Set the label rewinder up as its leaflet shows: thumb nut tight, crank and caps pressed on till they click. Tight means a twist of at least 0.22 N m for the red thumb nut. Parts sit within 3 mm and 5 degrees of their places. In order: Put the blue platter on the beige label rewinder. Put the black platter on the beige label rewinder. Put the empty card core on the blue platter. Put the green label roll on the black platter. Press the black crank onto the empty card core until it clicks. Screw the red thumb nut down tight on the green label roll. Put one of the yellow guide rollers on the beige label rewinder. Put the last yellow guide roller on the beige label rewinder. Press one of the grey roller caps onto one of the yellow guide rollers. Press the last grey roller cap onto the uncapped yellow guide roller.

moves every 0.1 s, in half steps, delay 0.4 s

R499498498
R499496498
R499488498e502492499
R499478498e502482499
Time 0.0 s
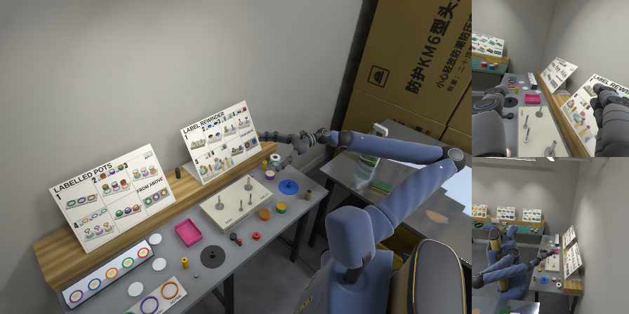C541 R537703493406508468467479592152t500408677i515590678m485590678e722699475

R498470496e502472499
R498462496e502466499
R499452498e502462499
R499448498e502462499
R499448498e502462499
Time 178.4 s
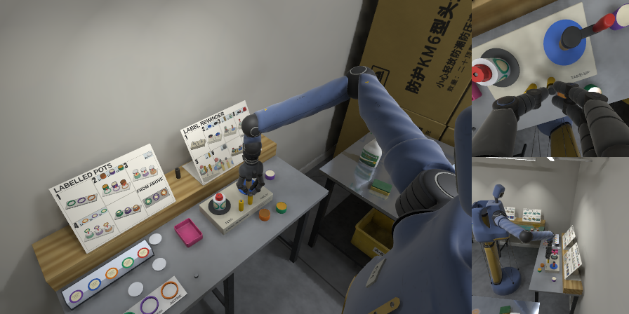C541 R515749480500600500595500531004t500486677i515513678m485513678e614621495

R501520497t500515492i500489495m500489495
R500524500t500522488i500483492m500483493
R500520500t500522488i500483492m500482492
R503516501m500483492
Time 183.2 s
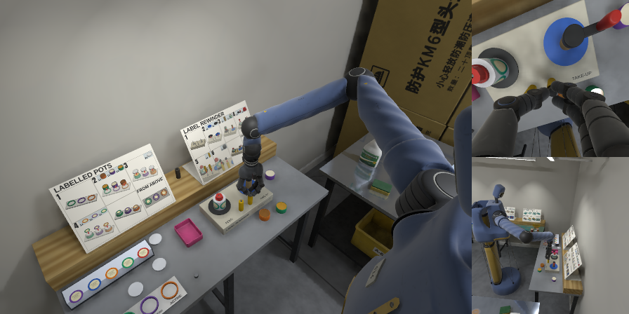C541 R515751480500600500595500531001t500488676i515510677m485513678e614622495

Rt500503501m500501500
Rt500501499i500499499m500499499
Rt500500498
Rt500503499i500496499m500495499
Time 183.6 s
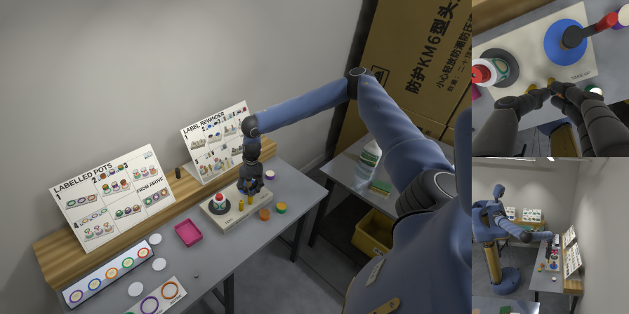C541 R515750480500600500595500531000t500489676i515508678m485511678e614622495

hold
hold
R496472493500498500500t500500499i500499499m500498499e497486499
R489452483500496500500t500492500i500507500m500505500
R469460451500494500500t500484501i500514500m500515501
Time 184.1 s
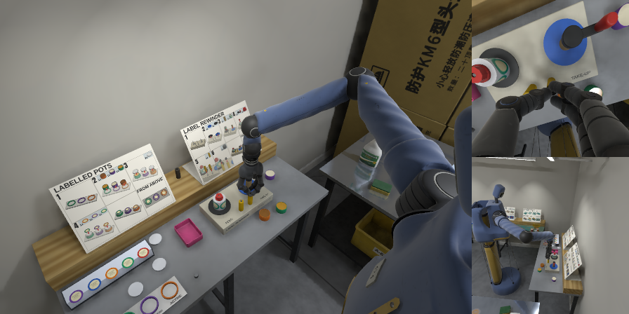C541 R515750480500600500595500531000t500491676i515506677m485511678e614622495

R452484422500490500500t500482501i500520501m500517501
R441500407502486499500m500512500e416500495
R438506404500486500500e404498490
R439508406500486500500e405502487
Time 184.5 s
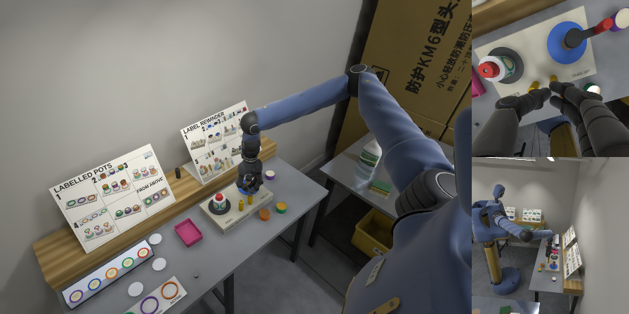C541 R513744477500600500595500532000t500488676i515509678m485512678e613619495

R440510405498484501500t500499500e408508485
R442514404498484501500e409510483
R440510405498484501500
R439510406500484500500
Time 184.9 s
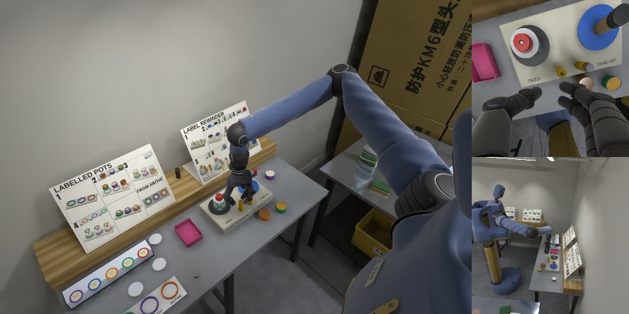C541 R500745458500600500591500541031t500473677i515526679m485526678e596618493

R439512406500484500500
R440512405500484500500e404510465
R440514405498484501500e406512459
R441518407499484503500e412518458
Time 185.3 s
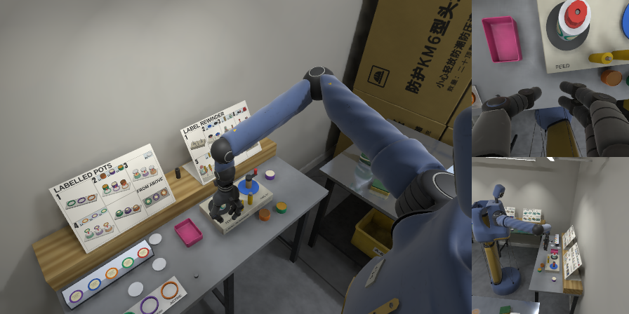C541 R489748441500600500586500551032t500472677i515527679m485526678e575619489

R443526410499484503500e415526455
R443534410499486503500
R449546416500488500500
R460550433500490500500
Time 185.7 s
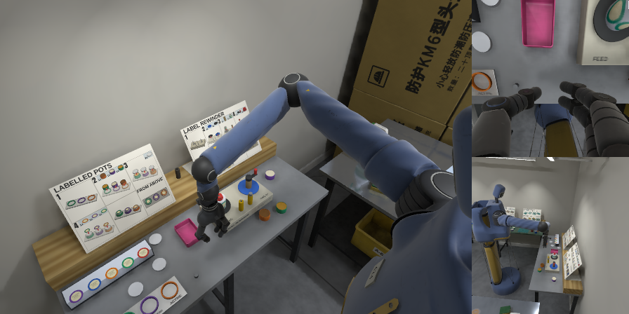C541 R474752418501600500578499562032t500472677i515527679m485526678e552621481

R468546449501492502500
R480536467499494503500
R491526480
R496516488
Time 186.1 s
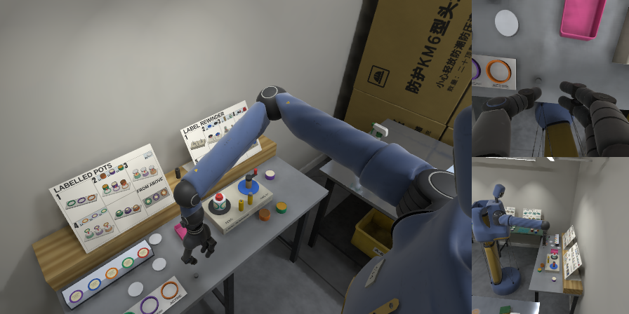C541 R462761400501600500571499570032t500472677i515527679m485526678e532627469

R498508492
R499502494
hold
R501498497
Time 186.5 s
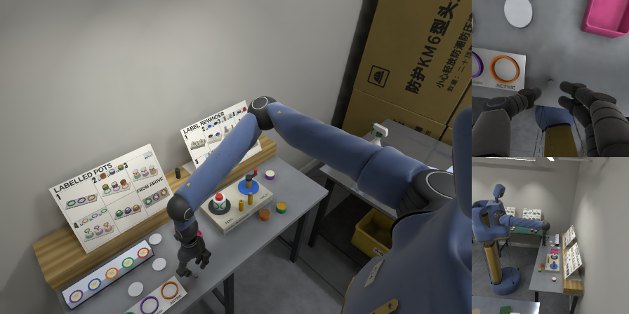C541 R458768394500600500569500573032t500472677i515527679m485526678e525634463

hold
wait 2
R500516500502500499500
R499534503504500498500e483516484
R499542503504500498500e482522483
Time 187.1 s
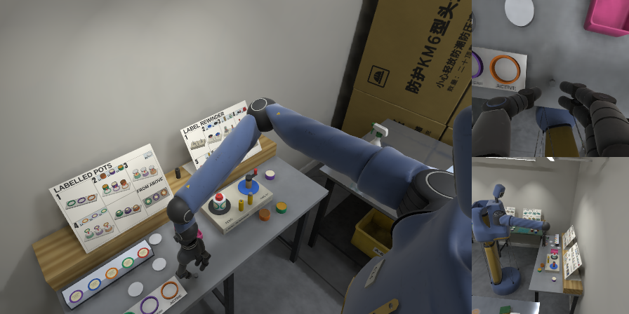C541 R457769393500600500569500572032t500472677i515527679m485526678e524635463

R498536501504500498500
R500526500
R502518499
R503510496
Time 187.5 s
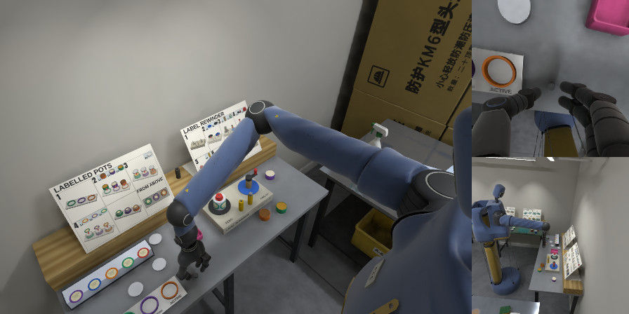C541 R457775394501600501569498573032t500472677i515527679m485526678e522637461

R501506497
hold
hold
Rt500503500i500495499m500496500
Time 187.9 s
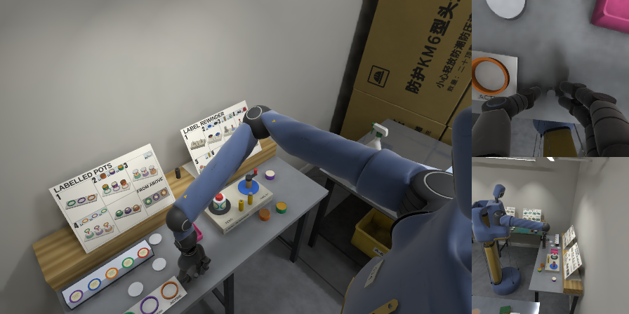C541 R457781394502600502569497572032t500472677i515527679m485526678e521641459

Rt500504500i500494499m500495500
R502500499t500504500i500494500m500495500
Rt500505500i500495500m500495500
Rt500505500i500495500m500495500
Rt500505500i500495500m500495500
